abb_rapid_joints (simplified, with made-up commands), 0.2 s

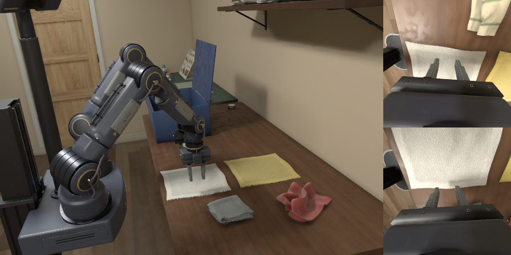R joints -36 59 -9 88 -13 45 -49, 461 47 76, -1 1 -100, 100 -1 -1, 39. L joints -12 42 -27 102 -4 37 85, 470 262 77, 0 0 -100, 100 0 0, 39. Torso joints 546. Base. Camera 231 -1137 711, 18 93 -33, 97 -21 -8
T_ROB_R: MoveAbsJ [-36.2,58.8,-9.0,87.5,-12.8,45.1,-48.6], v10, fine, tool0;
T_ROB_R: g_MoveTo 39.5;
T_ROB_L: MoveAbsJ [-12.1,41.7,-27.0,101.7,-3.9,36.8,84.8], v10, fine, tool0;
T_ROB_L: g_MoveTo 39.2;
Set_torso [546.3];
Set_base [0.0,0.0,0.0];

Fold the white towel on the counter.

T_ROB_R: MoveAbsJ [-36.0,59.3,-9.0,87.4,-12.9,44.6,-48.6], v20, fine, tool0;
T_ROB_L: MoveAbsJ [-11.8,42.3,-26.8,101.8,-3.8,36.0,84.8], v30, fine, tool0;
Set_base [0.0,-0.2,0.0];
